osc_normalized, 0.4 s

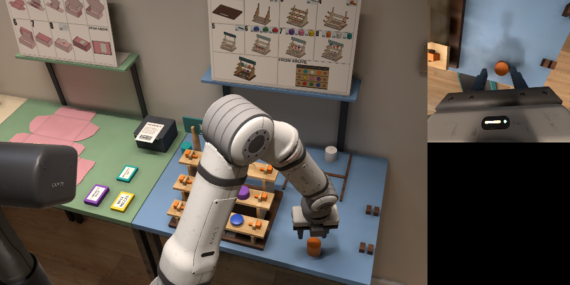R 323 -334 81, 21 -1 -98, -7 -100 0, 52. Base. Camera -417 -141 1090, 75 4 -66, -4 -99 -11

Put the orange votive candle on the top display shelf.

[-0.008, -0.021, -0.027, 0.000, 0.000, 0.000, 0.06, 0.000, 0.000, 0.000]
